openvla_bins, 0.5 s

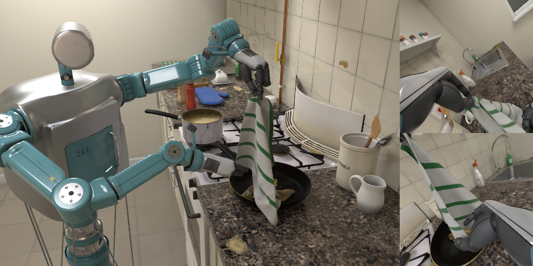R 118 99 1116, 60 10 80, 73 34 -59, 21, tips 15 21 124, 16 72 125, 6 44 74. L 168 -106 1023, 22 96 17, -58 -1 81, 0, tips 14 -37 124, 17 -49 125, 7 -45 63. Camera 1592, -3 -91 -41

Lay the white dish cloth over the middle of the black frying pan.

128 128 128 128 128 128 26 128 133 128 128 121 128 128 128 128 128 128 128 128 128 128 0 128 128 128 128 128 128 128 128 128
